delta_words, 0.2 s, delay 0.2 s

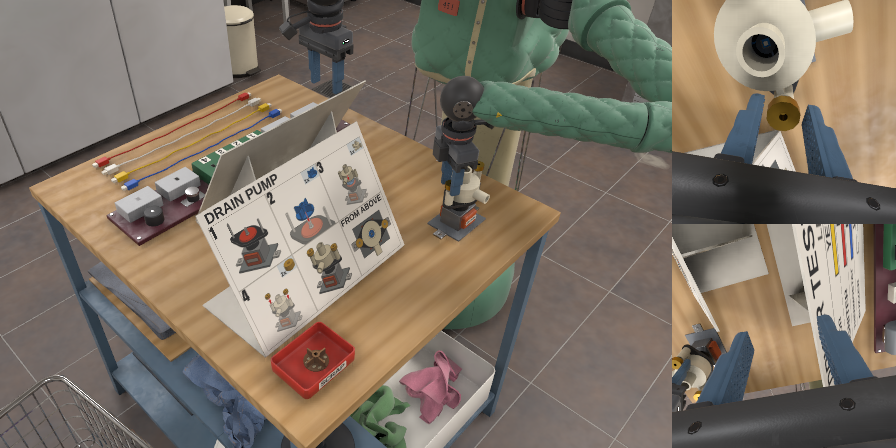R -22 617 1167, 0 100 0, -71 0 71, 55. L 247 808 1064, 1 100 0, 30 0 -96, 33. Base. Camera 948, 0 65 76, 100 0 0

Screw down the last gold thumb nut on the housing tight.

R away 1 L right 1 up 1 away 1 ccw 46 B500500500
